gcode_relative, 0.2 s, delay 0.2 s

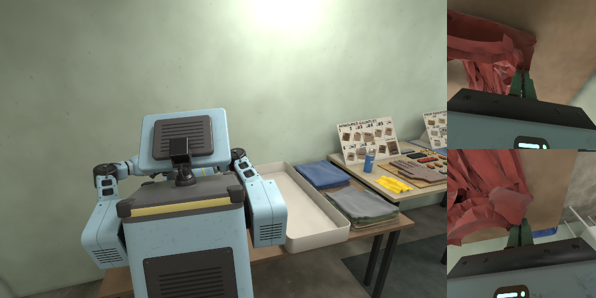R 328 166 197, -3 34 -94, -100 -10 0, 3. L 550 172 198, 0 0 -100, 100 10 0, 4. Base. Camera -545 -106 906, 92 -4 -40, -9 -99 -9

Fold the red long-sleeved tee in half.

T1 G91 G1 X0.0 Y0.0 Z0.0 A0.0 B0.0 C0.0 S0.8
T2 G91 G1 X0.2 Y-0.4 Z0.2 A0.0 B0.0 C0.0 S2.7
M100 (base) -0.1 0.7 0.0
